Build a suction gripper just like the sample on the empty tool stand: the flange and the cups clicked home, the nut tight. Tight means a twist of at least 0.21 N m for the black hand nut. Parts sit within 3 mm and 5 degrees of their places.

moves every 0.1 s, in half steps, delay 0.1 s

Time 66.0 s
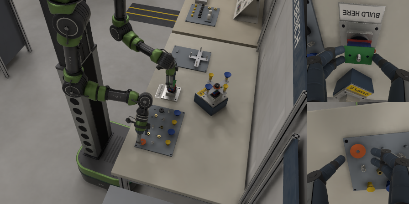C549 R484827470500600500531500595052t500465646i512534646m488534647e405754498 L529816560512599495532501595053t500537645i512467646m488467646e454755606

L502506500506500518500
L502506500506500516500t500493499i500505499m500505499
L500502500504500512500t500498500i500502500m500502500
Lt500501500i500499500m500499500
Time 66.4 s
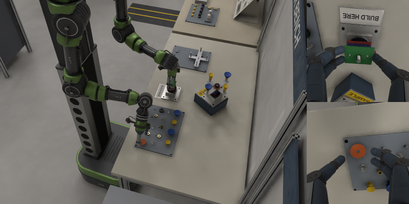C549 R484827470500600500531500595052t500465646i512534646m488534647e405754498 L529818560502600498532501595053t500537645i512466646m488467646e458755602

L498500500t500502500i500498500m500498500
Lt500503500i500497500m500497500
Lt500504500i500496500m500496500
Lt500507500i500492500m500491500
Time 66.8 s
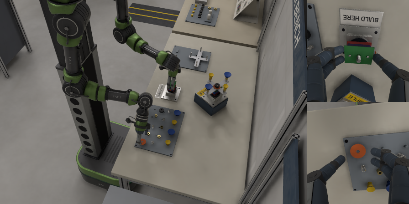C549 R484827470500600500531500595052t500465646i512534646m488534647e405754498 L529818560499600499532501595058t500540645i512464647m488465646e459755601

Lt500504500
hold
hold
hold
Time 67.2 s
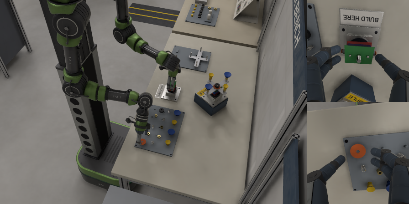C549 R484827470500600500531500595052t500465646i512534646m488534647e405754498 L529818560499600499532501595071t500545645i512457647m488456646e459755601

hold
L500474504t500491500i500509500m500509500
L506450510t500487500i500512500m500512500
L521422529t500488500i500512500m500512500
L537412549t500496500i500502500m500503500
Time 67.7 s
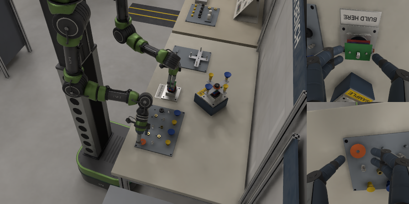C549 R484827470500600500531500595052t500465646i512534646m488534647e405754498 L530814560500600499532501595054t500536645i512465647m488464646e459755601

L558420574t500496500i500503500m500503500
L571440594i500503500m500503500
L583464606502498500500t500495500i500505500m500505500
L587484614t500497500i500505500m500505500
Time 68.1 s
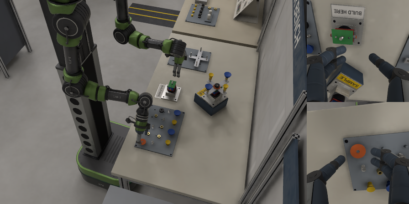C549 R484827470500600500531500595052t500465646i512534646m488534647e405754498 L539802572499600498532502595045t500531645i512469647m488469647e460755600

L589498616t500497500i500503500m500502500
L589510616t500499500m500502500
L589518614
L589524614
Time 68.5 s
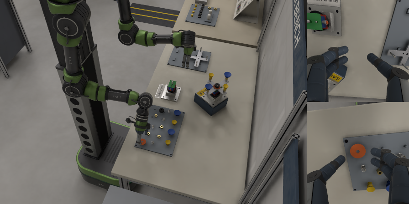C549 R484827470500600500531500595052t500465646i512534646m488534647e405754498 L554801590499600499531502595038t500528645i512473647m488472646e465755598

L589530612
L587534612
L587540610
L585546608502498496500
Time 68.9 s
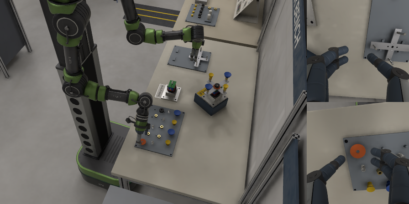C549 R484827470500600500531500595052t500465646i512534646m488534647e405754498 L568806608498600499531502595038t500528645i512473647m488473646e476754598

L583552606
L579558602
L572560590502500498500
L560562576
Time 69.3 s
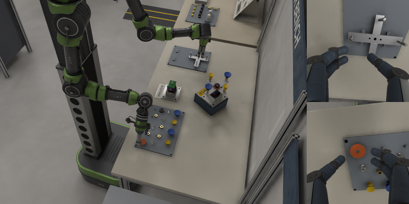C549 R484827470500600500531500595052t500465646i512534646m488534647e405754499 L582815625499600499530501595038t500528645i512473647m488473646e489751601

L543558553
L527554535
L514542516
L504530508
